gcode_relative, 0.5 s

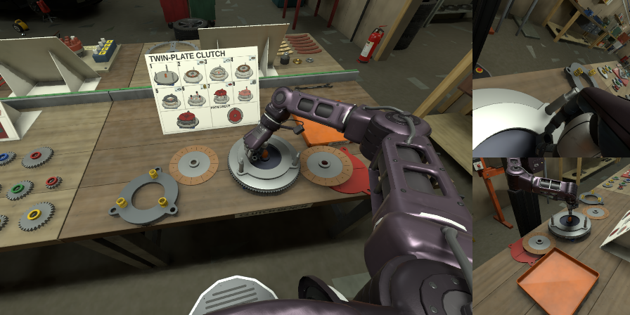R 488 -169 934, -1 1 -100, -34 94 1, 5, tips 12 27 104, 13 54 105, 5 37 58, -8 35 51, -18 34 46. Base. Head -13 52. Camera 125 -20 1433, 60 -14 -79, -23 -97 0

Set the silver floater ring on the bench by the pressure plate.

G91 G1 X29.3 Y0.0 Z-13.1 A0.2 B0.2 C14.3 S0.0
M100 (thumb) 0.9 1.0 -0.6
M100 (index) -0.5 -0.6 -0.6
M100 (middle) 0.1 0.0 -1.9
M100 (ring) 0.0 -0.1 -1.4
